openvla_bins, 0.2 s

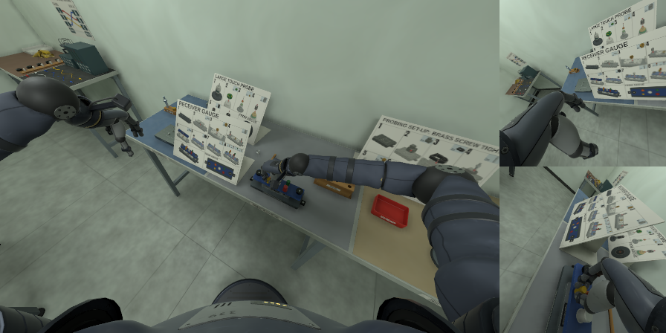R 83 59 730, 2 59 80, -70 -56 44, 6, tips 15 36 124, 24 54 125, 6 60 125, -10 43 56, -22 42 51. L -360 -76 517, 0 64 76, 17 75 -64, 73, tips 15 -3 125, 24 -91 126, 6 -91 126, -10 -40 66, -21 -39 59. Base. Head 0 50. Camera 680, 0 -64 -77

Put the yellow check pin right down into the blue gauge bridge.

128 128 128 128 128 128 0 127 120 131 128 132 130 128 132 130 128 128 128 128 128 128 128 128 128 128 128 128 195 128 128 128 128 128 128 128 128 128 128 128 128 128 128 128 128 128 128 128 128
